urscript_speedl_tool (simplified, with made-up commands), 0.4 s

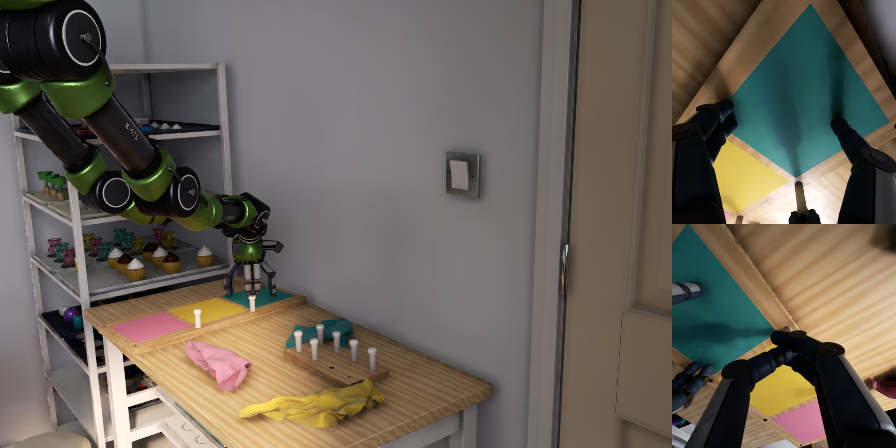R -231 531 1653, 0 100 0, 21 0 -98, 0, tips 0 8 137, 12 -5 141, -12 -5 141. L -253 569 1774, -1 100 1, 99 1 -13, 106, tips 0 62 146, 12 -62 147, -12 -60 147. Base. Camera 1383, -1 21 98, 100 3 0

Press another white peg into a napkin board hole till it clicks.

right: speedl(in_tool([0.000, 0.002, -0.035, 0.00, 0.00, 0.00]), a=5)
right: rq_move(255)
right: set_thumb([0.000, -0.007, 0.006])
right: set_index([0.000, 0.007, 0.009])
right: set_middle([0.000, 0.006, 0.005])
left: speedl(in_tool([0.001, 0.001, 0.001, 0.00, 0.00, 0.00]), a=5)
left: rq_move(37)
left: set_thumb([0.000, 0.000, 0.000])
left: set_index([0.000, 0.000, 0.000])
left: set_middle([0.000, 0.000, 0.000])
set_base([0.000, 0.000, 0.000])
